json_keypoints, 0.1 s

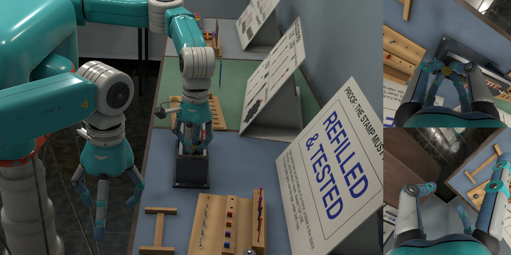R 343 -360 180, 0 0 -100, 100 8 0, 57, tips 0 -35 123, 96 0 109, 0 35 123, -95 0 110. L 463 -34 105, 0 0 -100, -97 23 0, 17, tips 0 15 123, 15 0 123, 0 -16 123, -15 0 123. Base. Camera 516 -965 678, -5 87 -49, 100 9 5
{"right": {"points": [343.5, -360.3, 300.0, 304.9, -363.2, 180.1, 381.5, -356.7, 179.9], "thumb": [0.0, -35.1, 123.0], "index": [96.1, 0.0, 108.7], "middle": [0.0, 35.2, 122.9], "ring": [-95.1, 0.0, 109.6]}, "left": {"points": [462.9, -33.7, 224.6, 444.9, -29.9, 104.5, 480.9, -38.3, 104.6], "thumb": [0.0, 14.7, 122.8], "index": [15.0, 0.0, 123.2], "middle": [0.0, -15.6, 123.0], "ring": [-15.4, 0.0, 122.6]}, "base": [0.0, 0.0, 0.000]}

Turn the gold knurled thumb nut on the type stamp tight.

{"right": {"points": [343.0, -360.1, 300.2, 304.4, -363.0, 180.3, 381.0, -356.5, 180.1], "thumb": [0.0, -34.8, 123.0], "index": [96.1, 0.0, 108.9], "middle": [0.0, 34.7, 122.9], "ring": [-97.3, 0.0, 107.4]}, "left": {"points": [463.1, -34.0, 224.7, 454.6, -26.8, 104.7, 471.1, -42.0, 104.7], "thumb": [0.0, 4.8, 117.7], "index": [0.0, 0.0, 115.6], "middle": [0.0, -0.5, 115.5], "ring": [-1.4, 0.0, 115.5]}, "base": [0.1, 0.0, 0.000]}
